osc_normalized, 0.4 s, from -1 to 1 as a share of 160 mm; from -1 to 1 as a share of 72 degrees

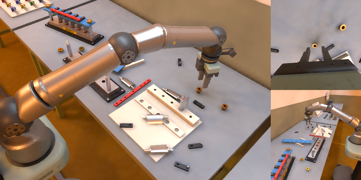R 725 -208 75, 0 0 -100, -50 -87 0, 40. Camera 24 -570 782, 46 52 -72, 75 -66 -1

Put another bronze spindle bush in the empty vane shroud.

[-0.008, 0.028, -0.108, 0.000, 0.000, 0.000, 0.28]
